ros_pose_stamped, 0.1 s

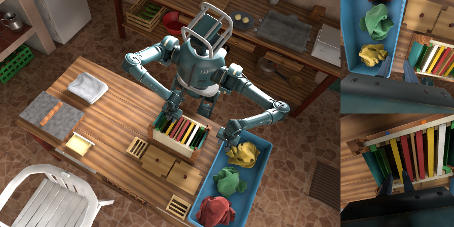R 377 2 228, 1 2 -100, 4 100 2, 26. L 402 335 303, 0 0 -100, -1 -100 0, 36. Base. Camera 1020 252 1548, -45 -18 -88, -47 88 6
right_pose: {position: {x: 0.3773, y: 0.0017, z: 0.2283}, orientation: {x: 0.018, y: 1.000, z: 0.008, w: 0.007}}
right_gripper: {position: 0.0259}
left_pose: {position: {x: 0.4015, y: 0.3349, z: 0.3028}, orientation: {x: -1.000, y: 0.006, z: 0.002, w: 0.002}}
left_gripper: {position: 0.0357}
base: {forward: 0.0000, left: 0.0000, turn_left: 0.000}

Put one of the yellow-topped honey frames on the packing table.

right_pose: {position: {x: 0.3738, y: 0.0122, z: 0.2041}, orientation: {x: 0.006, y: 1.000, z: 0.000, w: 0.001}}
left_pose: {position: {x: 0.4016, y: 0.3345, z: 0.3030}, orientation: {x: -1.000, y: 0.006, z: 0.002, w: 0.001}}
base: {forward: 0.0000, left: -0.0002, turn_left: 0.000}
